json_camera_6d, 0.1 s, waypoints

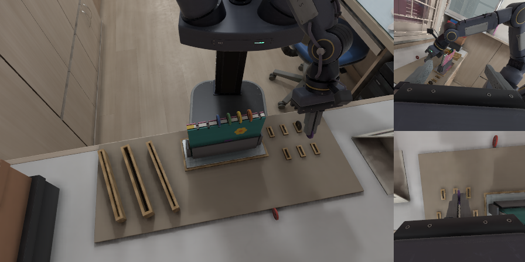R 301 -5 624, 11 79 61, -98 18 -6, 4. L 488 -325 578, -89 44 -14, -46 -87 19, 110. Camera 684, -4 -52 -85
{"right": {"position": [0.301, -0.005, 0.624], "rotation": [0.161, 0.587, -0.794, -0.981, 0.183, -0.063], "gripper": 0.004}, "left": {"position": [0.488, -0.325, 0.578], "rotation": [0.038, -0.233, -0.972, -0.457, -0.869, 0.190], "gripper": 0.110}}

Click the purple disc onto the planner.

{"right": {"position": [0.269, -0.025, 0.591], "rotation": [0.162, 0.589, -0.792, -0.981, 0.180, -0.067], "gripper": 0.000}, "left": {"position": [0.489, -0.325, 0.578], "rotation": [0.037, -0.233, -0.972, -0.458, -0.868, 0.191], "gripper": 0.110}}
